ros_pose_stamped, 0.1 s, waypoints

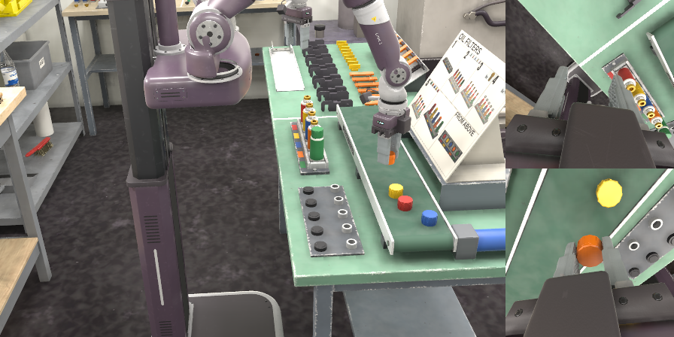R 483 -215 995, 0 0 -100, -72 -70 0, 33. L 321 409 1111, 1 1 -100, 64 -77 0, 57. Base. Camera 112 -1519 1683, 2 88 -47, 100 -4 -4
right_pose: {position: {x: 0.4828, y: -0.2147, z: 0.9952}, orientation: {x: 0.921, y: -0.390, z: -0.002, w: 0.002}}
right_gripper: {position: 0.0330}
left_pose: {position: {x: 0.3208, y: 0.4093, z: 1.1111}, orientation: {x: -0.940, y: -0.341, z: -0.004, w: 0.003}}
left_gripper: {position: 0.0566}
base: {forward: 0.0000, left: 0.0000, turn_left: 0.000}

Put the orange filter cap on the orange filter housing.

right_pose: {position: {x: 0.4828, y: -0.2152, z: 1.0035}, orientation: {x: 0.921, y: -0.391, z: -0.006, w: 0.003}}
right_gripper: {position: 0.0001}
left_pose: {position: {x: 0.3213, y: 0.4095, z: 1.1110}, orientation: {x: -0.941, y: -0.339, z: -0.005, w: 0.002}}
base: {forward: 0.0007, left: 0.0000, turn_left: 0.000}
